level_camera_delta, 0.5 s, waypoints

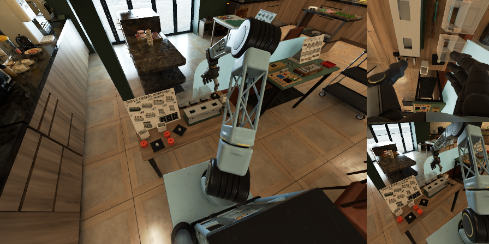R 247 668 899, 16 98 8, -44 0 90, 100, tips 0 -63 176, 30 60 178, 0 60 178, -30 60 178. Base. Camera 938, 0 80 60, 100 0 0

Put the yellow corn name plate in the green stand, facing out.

R501497508500505500501t500500500i500500500m500500500r500500500
